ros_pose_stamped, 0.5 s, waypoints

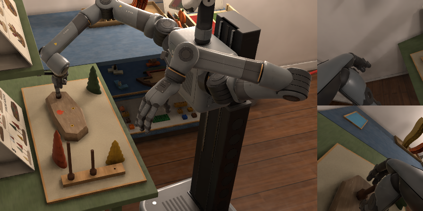R 519 -412 88, 1 0 -100, -31 -95 -1, 47, tips 17 15 124, 26 78 124, 6 78 125, -13 40 66. L 416 314 417, 0 0 -100, -96 -28 0, 96, tips 17 13 122, 29 -106 123, 6 -107 125, -18 -107 121. Camera 964 1304 1297, -40 -70 -59, -89 46 5
right_pose: {position: {x: 0.5187, y: -0.4120, z: 0.0884}, orientation: {x: -0.988, y: 0.157, z: -0.003, w: 0.002}}
right_gripper: {position: 0.0470}
right_thumb: {thumb_x: 0.0171, thumb_y: 0.0148, thumb_z: 0.1237}
right_index: {index_x: 0.0264, index_y: 0.0781, index_z: 0.1244}
right_middle: {middle_x: 0.0056, middle_y: 0.0784, middle_z: 0.1246}
right_ring: {ring_x: -0.0131, ring_y: 0.0403, ring_z: 0.0663}
left_pose: {position: {x: 0.4161, y: 0.3144, z: 0.4170}, orientation: {x: -0.800, y: 0.600, z: 0.001, w: 0.001}}
left_gripper: {position: 0.0960}
left_thumb: {thumb_x: 0.0169, thumb_y: 0.0126, thumb_z: 0.1220}
left_index: {index_x: 0.0291, index_y: -0.1060, index_z: 0.1235}
left_middle: {middle_x: 0.0056, middle_y: -0.1069, middle_z: 0.1246}
left_ring: {ring_x: -0.0180, ring_y: -0.1070, ring_z: 0.1210}

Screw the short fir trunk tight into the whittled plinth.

right_pose: {position: {x: 0.5219, y: -0.4118, z: 0.0861}, orientation: {x: -0.930, y: -0.368, z: -0.005, w: 0.000}}
right_gripper: {position: 0.0475}
right_thumb: {thumb_x: 0.0173, thumb_y: 0.0149, thumb_z: 0.1237}
right_index: {index_x: 0.0264, index_y: 0.0780, index_z: 0.1251}
right_middle: {middle_x: 0.0056, middle_y: 0.0786, middle_z: 0.1247}
right_ring: {ring_x: -0.0133, ring_y: 0.0400, ring_z: 0.0659}
left_pose: {position: {x: 0.4162, y: 0.3142, z: 0.4172}, orientation: {x: -0.800, y: 0.600, z: 0.000, w: 0.002}}
